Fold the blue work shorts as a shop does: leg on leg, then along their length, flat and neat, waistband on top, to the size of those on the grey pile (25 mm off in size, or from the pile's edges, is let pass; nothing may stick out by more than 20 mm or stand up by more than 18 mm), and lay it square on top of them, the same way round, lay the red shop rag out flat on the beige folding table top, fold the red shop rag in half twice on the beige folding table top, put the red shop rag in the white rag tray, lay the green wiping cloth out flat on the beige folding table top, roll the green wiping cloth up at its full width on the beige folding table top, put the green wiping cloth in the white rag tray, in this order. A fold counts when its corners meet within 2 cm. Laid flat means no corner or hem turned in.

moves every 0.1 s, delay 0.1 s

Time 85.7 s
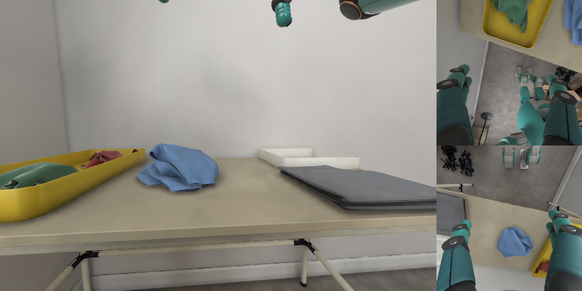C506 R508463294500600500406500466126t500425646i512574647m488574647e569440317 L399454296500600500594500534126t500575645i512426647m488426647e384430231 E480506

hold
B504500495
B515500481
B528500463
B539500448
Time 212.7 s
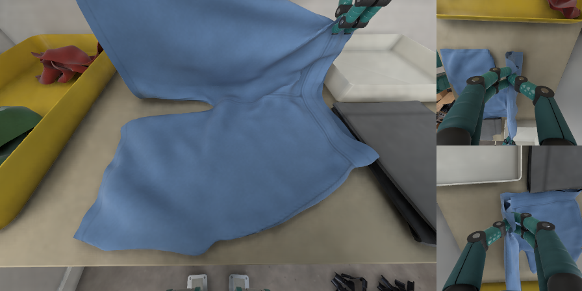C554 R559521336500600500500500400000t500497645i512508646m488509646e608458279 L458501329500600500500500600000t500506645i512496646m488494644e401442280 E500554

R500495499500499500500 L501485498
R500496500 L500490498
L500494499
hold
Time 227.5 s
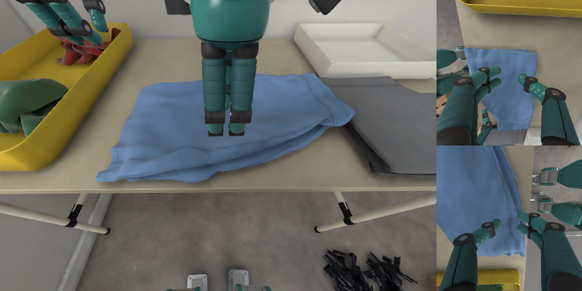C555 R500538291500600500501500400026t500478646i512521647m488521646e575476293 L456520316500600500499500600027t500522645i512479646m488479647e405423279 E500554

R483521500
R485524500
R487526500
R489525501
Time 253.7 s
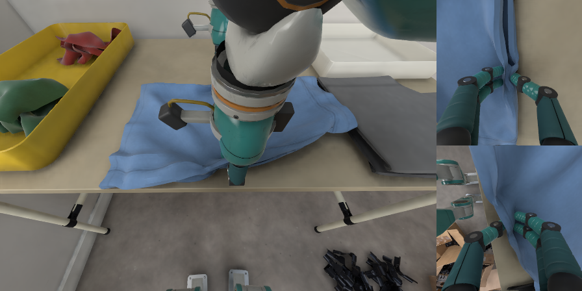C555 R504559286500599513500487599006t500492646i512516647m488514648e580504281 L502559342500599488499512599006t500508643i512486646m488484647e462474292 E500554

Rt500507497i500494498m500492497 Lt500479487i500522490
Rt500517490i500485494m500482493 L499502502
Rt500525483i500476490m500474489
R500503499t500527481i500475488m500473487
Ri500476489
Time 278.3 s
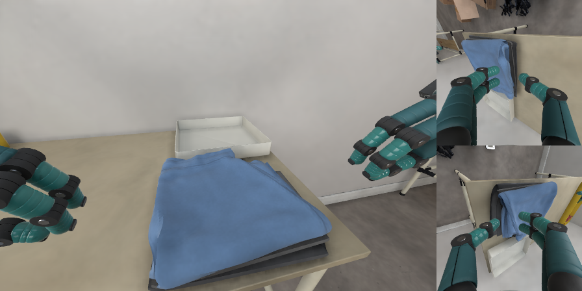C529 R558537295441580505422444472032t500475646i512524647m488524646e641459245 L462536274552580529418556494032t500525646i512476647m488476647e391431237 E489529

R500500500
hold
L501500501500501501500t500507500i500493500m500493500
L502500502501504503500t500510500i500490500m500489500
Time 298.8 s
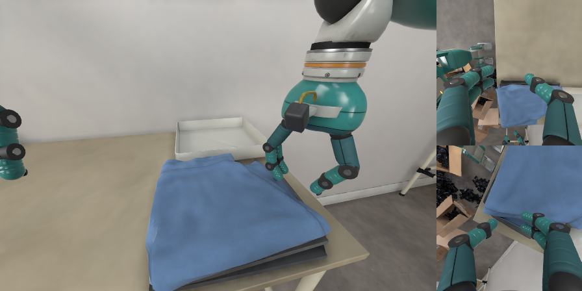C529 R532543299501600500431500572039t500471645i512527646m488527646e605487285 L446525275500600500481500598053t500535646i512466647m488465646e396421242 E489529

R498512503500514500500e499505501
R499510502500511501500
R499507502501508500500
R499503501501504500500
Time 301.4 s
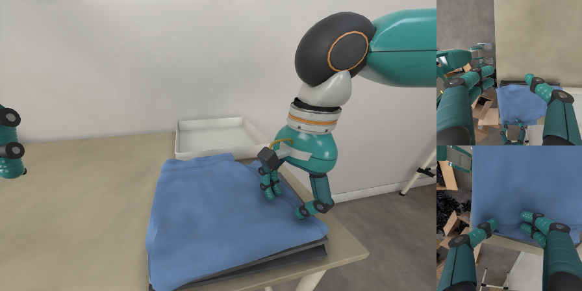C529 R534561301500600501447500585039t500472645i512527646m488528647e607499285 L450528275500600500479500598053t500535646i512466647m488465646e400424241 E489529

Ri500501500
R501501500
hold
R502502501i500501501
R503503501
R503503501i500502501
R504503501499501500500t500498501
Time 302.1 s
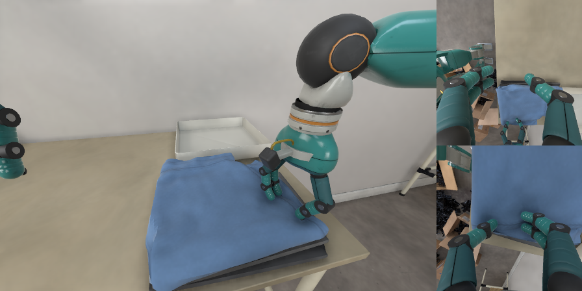C529 R535561301500600501447499585039t500472645i512527646m488528647e608499284 L450528275500600500479500598053t500535646i512466647m488465646e400424242 E489529

hold
R502503501
R502503501m500500499
hold
R502499501
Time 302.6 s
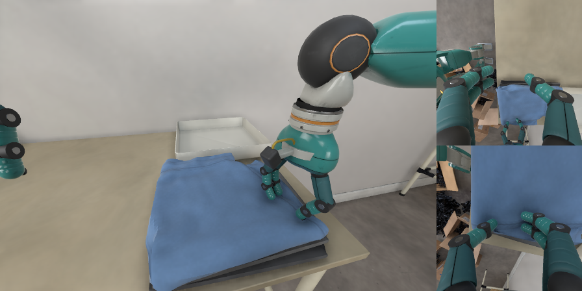C529 R535561302499600500447500585039t500471646i512527646m488528647e608499284 L450528275500600500479500598053t500535646i512466647m488465646e400424242 E489529

R503491501500500499500
R503483501501499499500
R502476501501496499500
R501475499500491499500t500501500i500499500 L500500500
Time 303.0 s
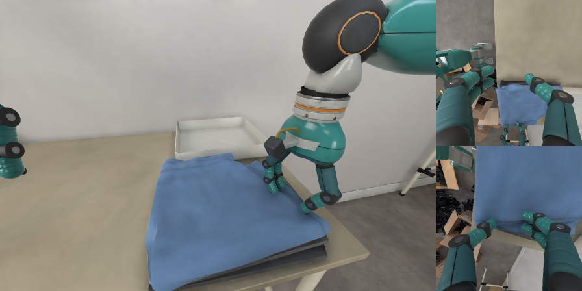C529 R536556302500600501446500584041t500470646i512529647m488528646e609496284 L450528275500600500479500598053t500535646i512466647m488465646e400424241 E489529

R500477497500487499500
R499479496500485500500
R499481496499484500500
R499483495499484500500
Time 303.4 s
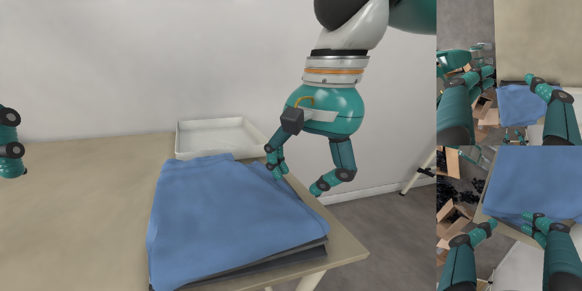C529 R536546301501600501430500572040t500471646i512528647m488528646e609491286 L450528275500600500479500598053t500535646i512466647m488465646e400424241 E489529

R498485494500484500500
R498487494500484500500
R498488495499484500500
R499487496500484499500
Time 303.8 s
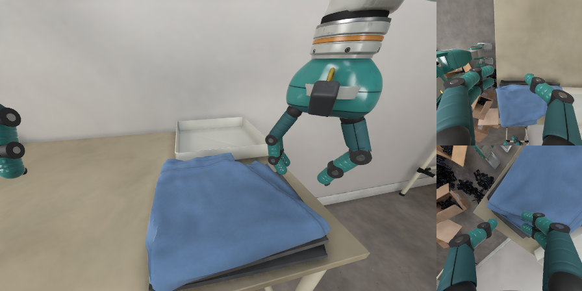C529 R536539298501600501415500552040t500471646i512528647m488528646e609487287 L450528275500600500479500598053t500535646i512466647m488465646e400424242 E489529

R499487495500484500500
R499488495500484500500
R499489495499484500500
R498489495499484500500
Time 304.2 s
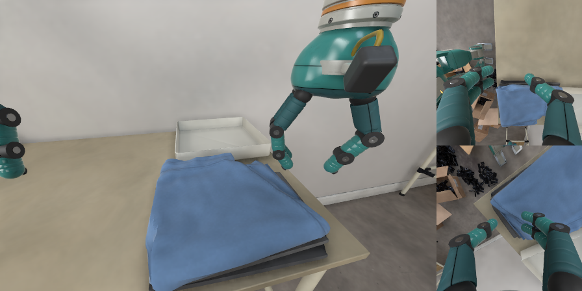C529 R535534296501600501404500529040t500471646i512528647m488528646e609484288 L450528275500600500479500598053t500535646i512466647m488465646e400424241 E489529

R498489496500484500500
R498490496500484500500
R499491496500484500500
R499491496500484500500
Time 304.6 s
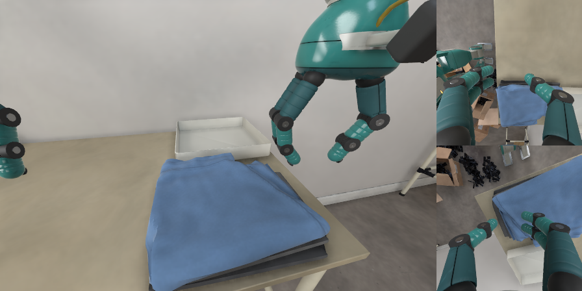C529 R534529294500600501400500505040t500471646i512528647m488528646e608481289 L450528275500600500479500598053t500535646i512466647m488465646e400424241 E489529

R499492496500485500500
R499494496499487499500
R499496497499490499500
R499497499500494500500
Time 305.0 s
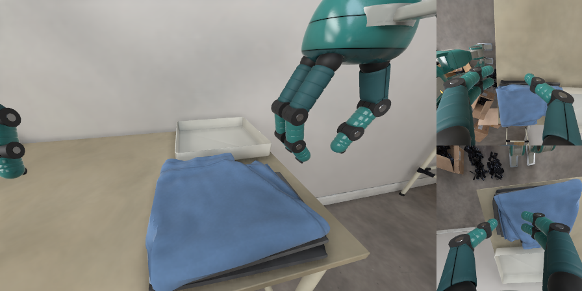C529 R534526292501600500401501483040t500471646i512528647m488528646e607479289 L450528275500600500479500598053t500535646i512466647m488465646e400424242 E489529

R500499499500497500500
hold
R500500500
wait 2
B501503500
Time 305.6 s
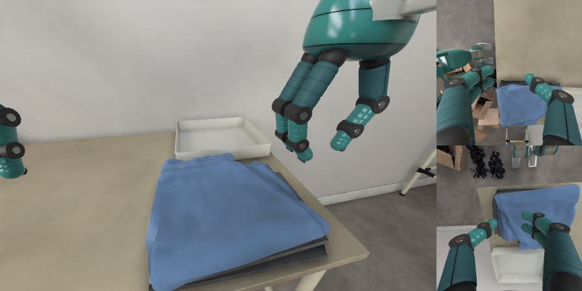C529 R534525292501600500402501479040t500471646i512528647m488528646e607479289 L450528275500600500479500598053t500535646i512466647m488465646e400424241 E489529

B502506500
B502510500
B503513500
B504516500
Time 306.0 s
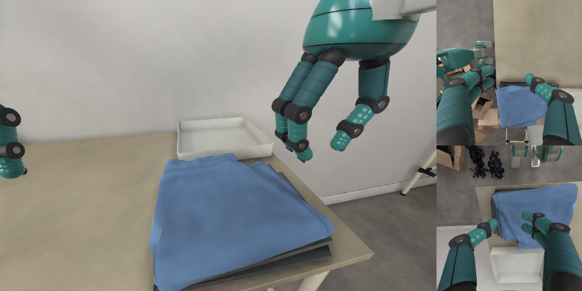C528 R530522290501600500402501481040t500471646i512528647m488528646e603476286 L446525275500600500482500598053t500535646i512466647m488465646e395421243 E488529

B505519500
B506522500
B507525501
B508528501
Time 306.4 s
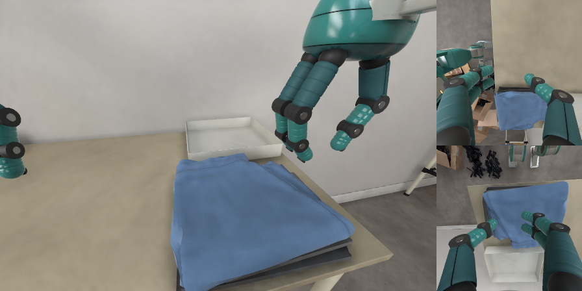C528 R531522291501600500402501479040t500471646i512528647m488528646e603476288 L447524274500600500480500598053t500535646i512466647m488465646e396421241 E488529

B508530500
B508532500
B509534500
B509535500
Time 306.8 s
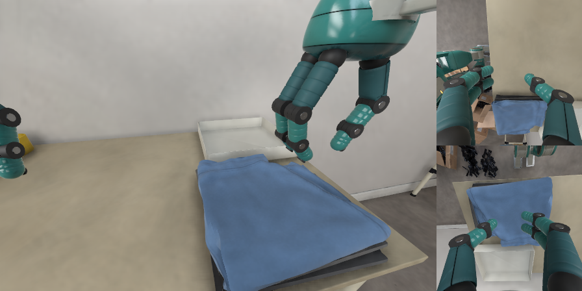C528 R531522294501600500402501479040t500471646i512528647m488528646e603475291 L447524276500600500480500598053t500535646i512466647m488465646e397421243 E489529

B509536500
B510537501
B510538501
B510538500
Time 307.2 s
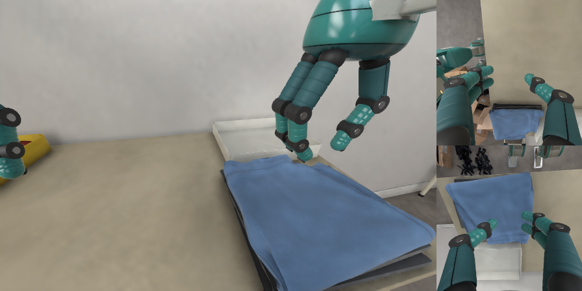C528 R528515293501600500402501479040t500471646i512528647m488528646e600469290 L444518276500600500480500598053t500535646i512466647m488465646e393414243 E489529

B510538500
B510538500
B510537500
B510536501
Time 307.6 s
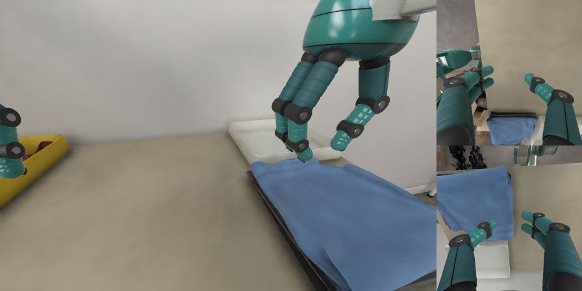C528 R530523292501600500402501480040t500471646i512528647m488528646e603476289 L446525275500600500480500598053t500535646i512466647m488465646e396422242 E489529

B509535501
B508533500
B508531500
B508529500
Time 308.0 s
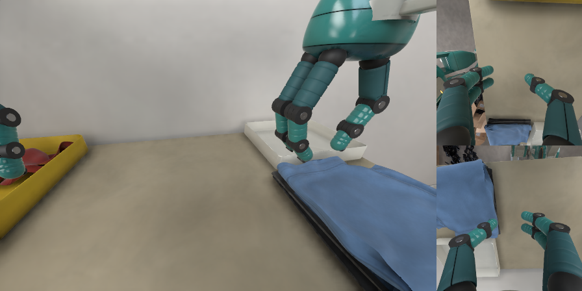C528 R529521291501600500402501481040t500471646i512528647m488528646e602474286 L445523275500600500481500598053t500535646i512466647m488465646e394420243 E489529

B507526500
B506523500
B506521501
B505518501
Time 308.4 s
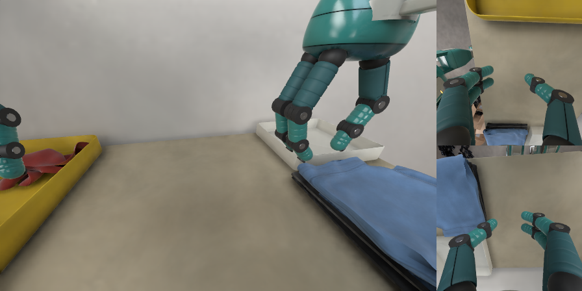C529 R532522290501600500402501479040t500471646i512528647m488528646e605475287 L448524272500600500479500598053t500535646i512466647m488465646e398421239 E489529

B504515500
B503511500
B502508500
B501504500
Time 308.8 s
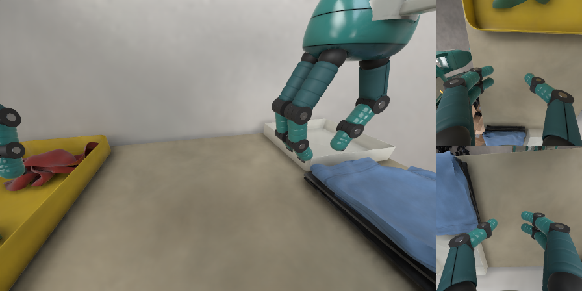C529 R530522292501600500402501480040t500471646i512528647m488528646e603476289 L446525275500600500480500598053t500535646i512466647m488465646e396421242 E489529

hold
hold
L493500504501500500500t500502500i500498500m500498500e491506496
L483500509502500501500t500504500i500497500m500497500e483512492
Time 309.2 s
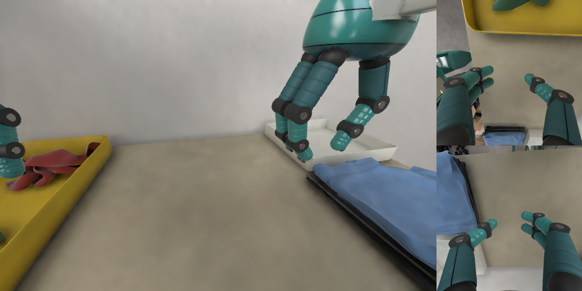C529 R531522292501600500402501480040t500471646i512528647m488528646e603476289 L447524275500600500480500598053t500535646i512466647m488465646e396421242 E489529

L473500513503500501500i500497500
L468499516504500502500
L465502518504500502500e482512486
L463502521504500502500e481516486
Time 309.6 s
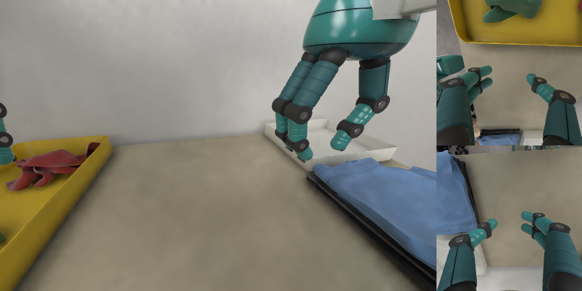C529 R531522292501600500402501480040t500471646i512528647m488528646e603476289 L436524281499600504480496598059t500539646i512463647m488463646e389426237 E489529

L462501522505500502500
L462500522505500502500
L463503522504500502500
L465502523505500502500
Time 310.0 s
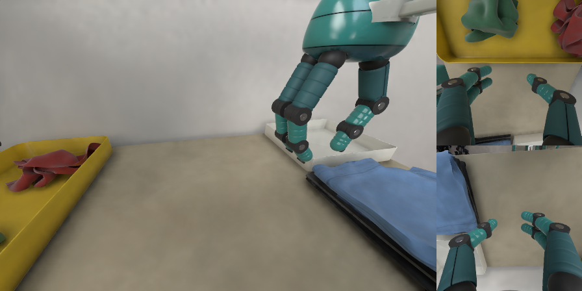C529 R533520294501600500402501479040t500471646i512528647m488528646e606473291 L422523291496599511480489597059t500539646i512463647m488463646e384429232 E489529

L466501524505500503500
L466502524505500503500
L466504525505500502500e499505503
L466506526506499502500
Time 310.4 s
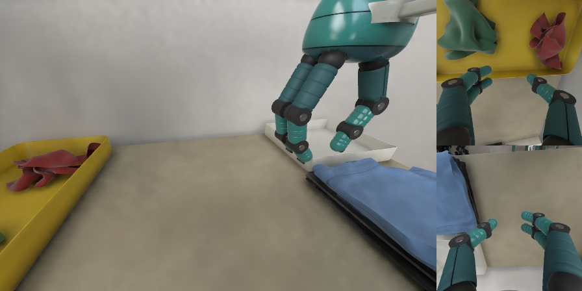C529 R533520294501600500402501479040t500471646i512528647m488528646e606473291 L406523302493598517481481596059t500539646i512463647m488463646e382432231 E489529

L467508527506500503500
L468511525506500503500
L471513524506500502500
L474514523505500502500
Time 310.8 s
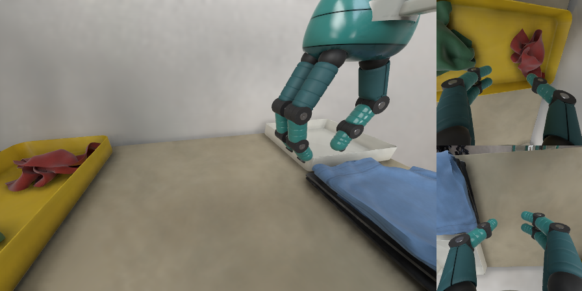C529 R531522292501600500402501480040t500471646i512528647m488528646e603476289 L389530313490596525482473595059t500539646i512463647m488463646e379439233 E489529

L479512520504500502500
L485508515503500501500e503506509
L493504508502500501500
hold
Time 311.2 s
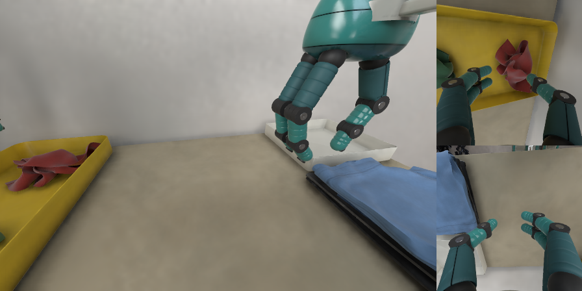C529 R530522292501600500402501480040t500471646i512528647m488528646e603476289 L379535322488594531482467593059t500539646i512463647m488463646e379444238 E489529

L500499500
hold
L500501500500499500500t500496500i500504500m500504500
L501501501501497499500t500495500i500505500m500505500
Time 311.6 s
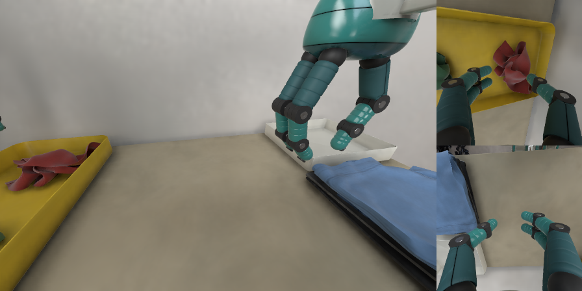C529 R530522292501600500402501480040t500471646i512528647m488528646e603475289 L379535322487594532482467593059t500539646i512463647m488463646e380444238 E489529

L501502501501494498500t500495500i500505500
L501503502501490496500t500497499i500502500m500502500
L502504502501488495500t500488497i500509498m500509498
L502505502501486495500t500495499i500503499m500503499
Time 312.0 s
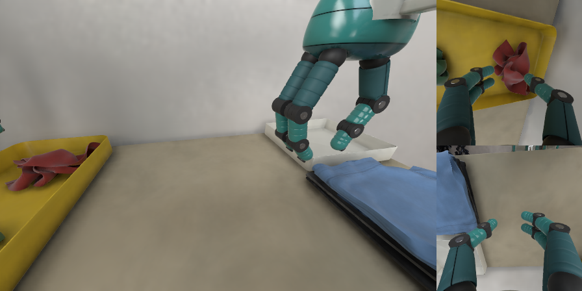C529 R531522292501600500402501480040t500471646i512528647m488528646e603475289 L379536323487594532473466590050t500534646i512467647m488467646e380444239 E489529

L502504503502485495500t500489498i500509499m500508499
L502505503502484495500t500505501i500497501m500497501
L501505502502484495500
L501506502502484495500m500496501e504500506
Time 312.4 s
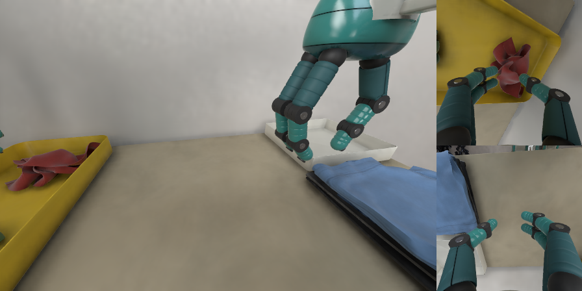C529 R531522292501600500402501480040t500471646i512528647m488528646e603475289 L380538324488594531451467580035t500525644i512474646m488473645e381446241 E489529

L501507502502485495500t500503501
L501506503502485495500
L500506502501484494500
L500506502501484494500
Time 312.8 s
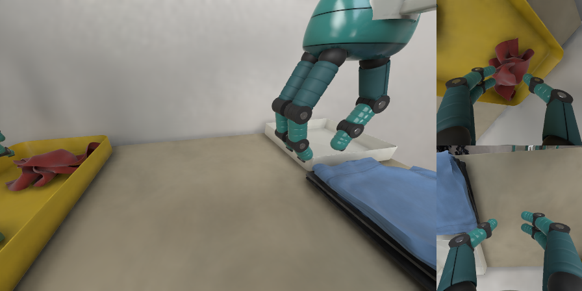C529 R530522292501600500402501480040t500471646i512528647m488528646e603476289 L380540325488594531430470565046t500532645i512469647m488469646e382446243 E489529

L500507502502485495500
L499506503502485495500e499508501
L499506502501484495500
L499506502501484495500
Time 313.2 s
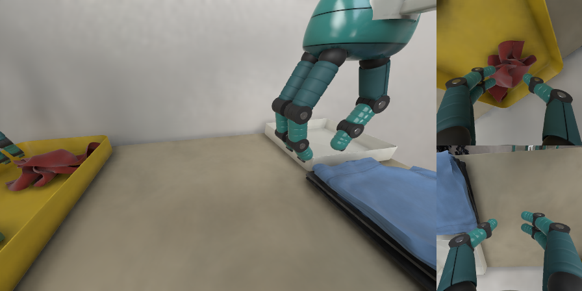C529 R531522292501600500402501480040t500471646i512528647m488528646e603475289 L380543326489595530415475546046t500532646i512469647m488469646e382449245 E489529

L499508503501485495500
L499509503502485495500
L498510503502485495500
L497514504501490497500
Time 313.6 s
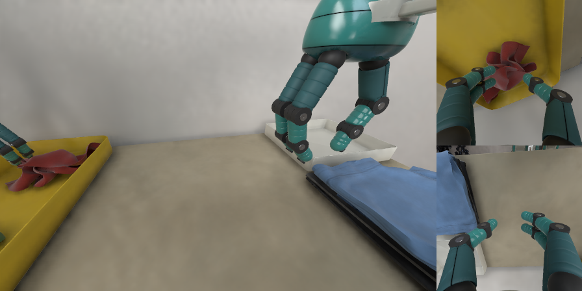C529 R531522292501600500402501480040t500471646i512528647m488528646e603476289 L380547327489595529404482523046t500532646i512469647m488469646e383452246 E489529

L498518505500496499500
L499517505
L499514505
L499508503
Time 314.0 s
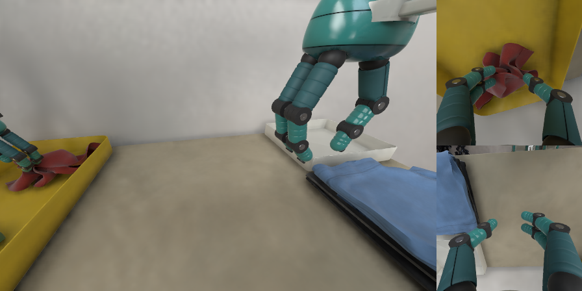C529 R530522292501600500402501480040t500471646i512528647m488528646e603476289 L379554329489595528402484514046t500532646i512469647m488469646e384458249 E489529

hold
hold
hold
L500502499t500496500i500504500m500504500
L501503499t500495500i500505500m500505500
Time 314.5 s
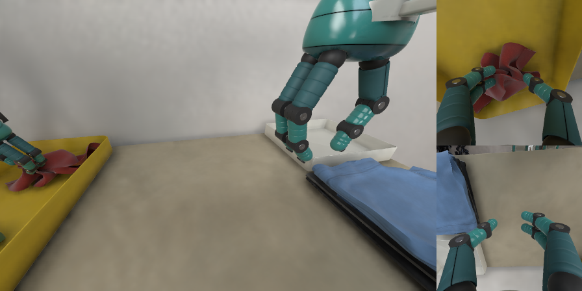C529 R531522292501600500402501480040t500471646i512528647m488528646e603476289 L379556330489595529402484514046t500532646i512469647m488469646e385459250 E489529

Lt500495500
Lt500495500i500505500m500505500
Lt500495500i500505500m500504500
Lt500495500i500505500m500504500
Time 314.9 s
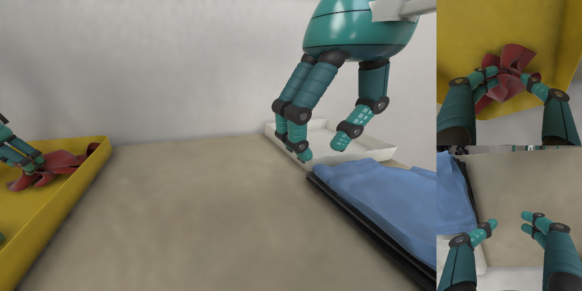C529 R531522292501600500402501480040t500471646i512528647m488528646e603476289 L379557330489595529402484514036t500527646i512474647m488474646e385460250 E489529

Lt500495500i500505500m500504500
Lt500495500i500505500m500504500
Lt500495500i500505500m500504500
Lt500495500i500505500m500505500
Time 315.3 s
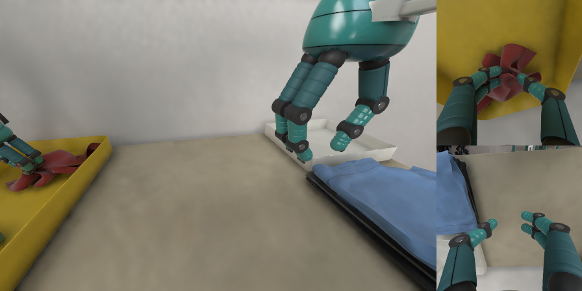C529 R531522292501600500402501480040t500471646i512528647m488528646e603476289 L379557330489595529402484514025t500521646i512480647m488478646e385460250 E489529

Lt500495500i500505500
Lt500495500i500505500m500505500
Lt500495500i500505500m500505500
Lt500495500i500505500m500505500
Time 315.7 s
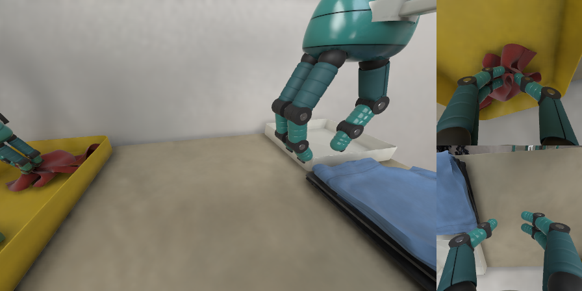C529 R531522292501600500402501480040t500471646i512528647m488528646e603476289 L379557330489595529402484514014t500515646i512485647m488483646e385460250 E489529

Lt500495500i500505500m500505500
Lt500495500i500505500m500505500
Lt500495500i500505500m500505500
Lt500495500i500505500m500505500
